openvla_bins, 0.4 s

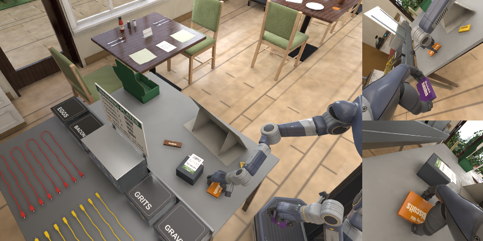R 198 372 1332, 0 66 75, -83 -42 37, 68, tips 15 5 124, 23 87 125, 6 88 125, -9 40 66, -21 39 60. L 425 424 1022, -10 76 64, 81 44 -38, 57, tips 15 -11 124, 23 -83 125, 7 -82 125, -10 -43 56, -22 -42 51. Base. Camera 2035, 0 -67 -75

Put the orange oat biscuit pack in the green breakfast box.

127 120 120 128 128 128 129 130 149 124 127 116 127 127 117 126 128 128 124 129 128 124 128 128 128 128 128 128 111 128 128 128 128 128 128 128 127 128 128 128 128 128 128 128 128 128 128
